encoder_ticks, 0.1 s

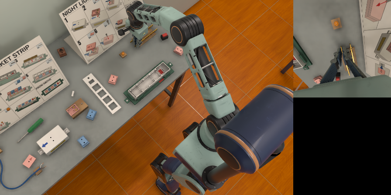R joints 16 59 8 74 -14 48 -92, 625 -135 31, 0 -7 -100, 100 -1 0, 6. Torso joints 386. Base. Camera 26 489 1467, 23 -29 -93, -69 -72 6
2229,2714,2139,2891,1886,2591,1005,6,386,0,0,2048

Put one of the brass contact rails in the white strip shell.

2229,2712,2140,2892,1886,2592,1005,0,386,0,0,2048
